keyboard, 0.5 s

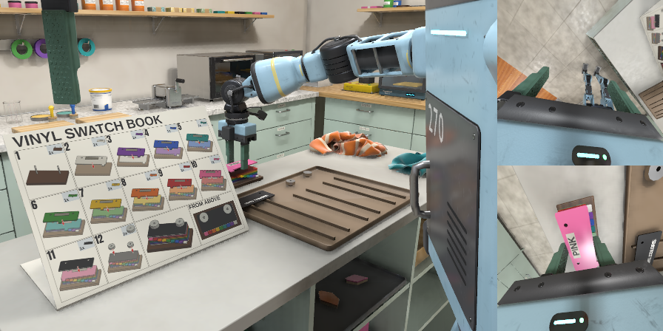R -33 374 1195, 0 100 0, 71 0 -71, 47. L -166 49 307, 0 100 0, 19 0 98, 110. Base. Camera 434, 0 30 95, 100 0 0

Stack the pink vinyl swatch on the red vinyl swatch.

R> f5 x10
